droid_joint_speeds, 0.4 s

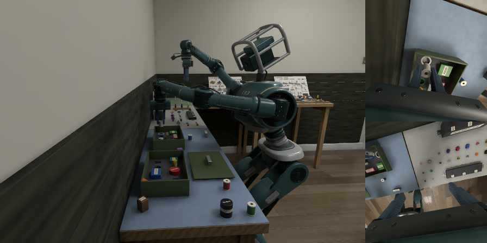R joints 151 55 -116 89 -56 116 -146, 381 -335 319, 0 0 -100, 0 -100 0, 110. L joints 97 -10 -84 42 91 -98 -36, 546 -69 95, 0 0 -100, -100 -3 0, 21. Torso joints 247. Base. Camera 506 1070 400, -7 -96 -26, -100 7 0

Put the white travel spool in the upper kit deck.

[0.00, 0.00, 0.00, 0.00, 0.00, 0.00, 0.00, 0.00, -0.16, 0.03, -0.04, 0.08, -0.09, 0.12, 0.04, 0.89, 0.000, 0.000, 0.000, 0.000]
